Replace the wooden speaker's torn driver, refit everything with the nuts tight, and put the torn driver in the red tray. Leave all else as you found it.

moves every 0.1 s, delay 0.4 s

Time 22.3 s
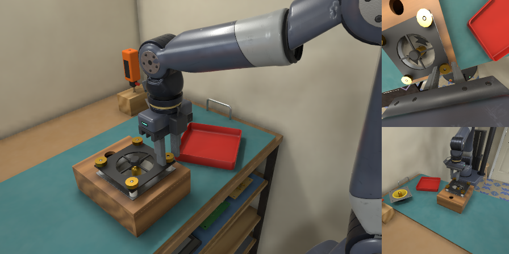C532 R488598375500600500569500572032e554509334

R500500500501551500500
R500500500501552500500
R501499500500552500500
R501499500500552500500
R501499500500552500500
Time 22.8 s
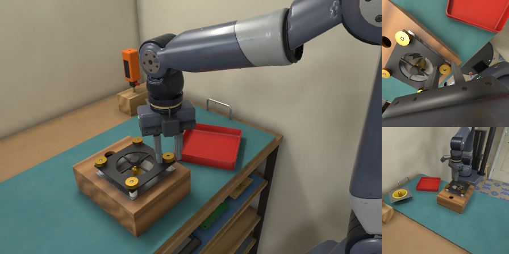C532 R487598375500600500600500508032e554508334

R501500500500552500500
R501500500500553500500
R501500500500552500500
R501499500500552500500
R501499500500552500500
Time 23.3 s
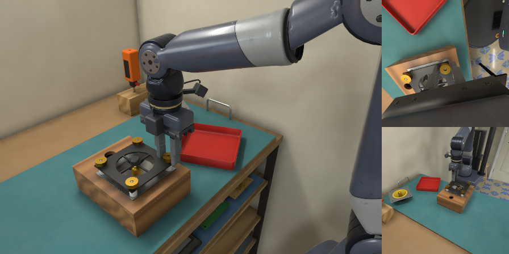C532 R487598375500600500554500416032e554508334

R501500500500552500500
R501500500500552500500
R501499500500552500500
R501499500500552500500
R501500500500553500500
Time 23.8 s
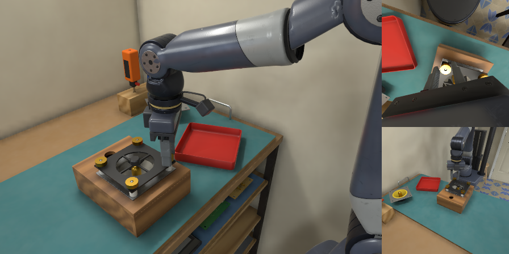C532 R487598375500600500469500405032e554508333

R501500500500552500500
R501500500500553500500
R501499500500551500500
R500499500500540500500
R500499500500527500500
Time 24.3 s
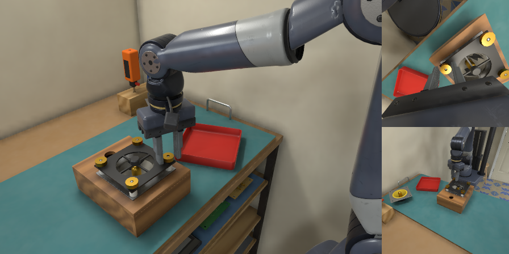C532 R488598375500600500404500472032e554508333

R501500500500514500500
hold
hold
R501499500500500500468
hold
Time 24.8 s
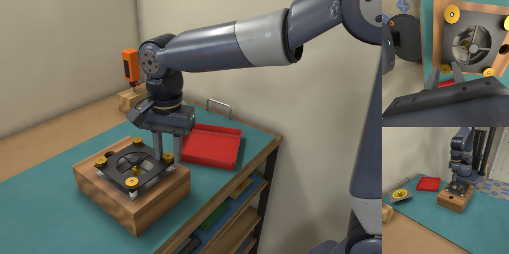C532 R487598375500600500406500535032e554508334

hold
hold
hold
hold
R502499500500487500500
